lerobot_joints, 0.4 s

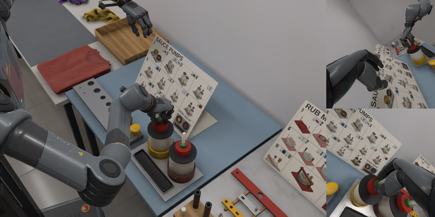R joints 48 49 -78 110 21 -59 74, 549 -49 1063, 0 0 -100, 97 26 1, 17, tips 17 28 123, 25 60 125, 6 62 124, -14 43 56. L joints 48 84 -56 88 148 -47 -73, 599 313 1201, 18 -33 -93, -46 80 -37, 40, tips 16 -18 124, 26 -75 125, 6 -75 125, -13 -40 67. Torso joints 898. Base. Camera 293 -784 1967, 23 63 -74, 94 -35 0
{"right_j1.pos": 48.3, "right_j2.pos": 49.0, "right_j3.pos": -77.5, "right_j4.pos": 110.4, "right_j5.pos": 21.5, "right_j6.pos": -59.3, "right_j7.pos": 73.7, "right_grip.pos": 18, "right_thumb_x.pos": 16.7, "right_thumb_y.pos": 27.9, "right_thumb_z.pos": 123.5, "right_index_x.pos": 24.7, "right_index_y.pos": 60.3, "right_index_z.pos": 125.2, "right_middle_x.pos": 5.6, "right_middle_y.pos": 62.3, "right_middle_z.pos": 124.4, "right_ring_x.pos": -13.6, "right_ring_y.pos": 43.2, "right_ring_z.pos": 56.2, "left_j1.pos": 48.4, "left_j2.pos": 84.5, "left_j3.pos": -55.6, "left_j4.pos": 88.1, "left_j5.pos": 148.5, "left_j6.pos": -47.4, "left_j7.pos": -73.3, "left_grip.pos": 42, "left_thumb_x.pos": 16.4, "left_thumb_y.pos": -18.5, "left_thumb_z.pos": 123.6, "left_index_x.pos": 26.1, "left_index_y.pos": -75.0, "left_index_z.pos": 124.7, "left_middle_x.pos": 5.6, "left_middle_y.pos": -75.1, "left_middle_z.pos": 124.9, "left_ring_x.pos": -13.1, "left_ring_y.pos": -40.3, "left_ring_z.pos": 66.5, "t1.pos": 897.8, "forward.pos": 0.0, "left.pos": 0.0, "turn_left.pos": 0.0}

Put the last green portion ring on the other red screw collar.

{"right_j1.pos": 48.3, "right_j2.pos": 49.0, "right_j3.pos": -77.5, "right_j4.pos": 110.4, "right_j5.pos": 21.5, "right_j6.pos": -59.3, "right_j7.pos": 73.7, "right_grip.pos": 19, "right_thumb_x.pos": 16.7, "right_thumb_y.pos": 26.6, "right_thumb_z.pos": 123.5, "right_index_x.pos": 24.7, "right_index_y.pos": 61.4, "right_index_z.pos": 125.2, "right_middle_x.pos": 5.6, "right_middle_y.pos": 63.5, "right_middle_z.pos": 124.6, "right_ring_x.pos": -13.5, "right_ring_y.pos": 43.2, "right_ring_z.pos": 56.2, "left_j1.pos": 48.4, "left_j2.pos": 84.4, "left_j3.pos": -55.6, "left_j4.pos": 88.1, "left_j5.pos": 148.5, "left_j6.pos": -47.5, "left_j7.pos": -73.3, "left_grip.pos": 42, "left_thumb_x.pos": 16.5, "left_thumb_y.pos": -18.1, "left_thumb_z.pos": 123.7, "left_index_x.pos": 26.1, "left_index_y.pos": -74.8, "left_index_z.pos": 125.2, "left_middle_x.pos": 5.6, "left_middle_y.pos": -75.2, "left_middle_z.pos": 125.0, "left_ring_x.pos": -13.2, "left_ring_y.pos": -40.3, "left_ring_z.pos": 66.6, "t1.pos": 897.8, "forward.pos": 0.1, "left.pos": 0.0, "turn_left.pos": 0.0}
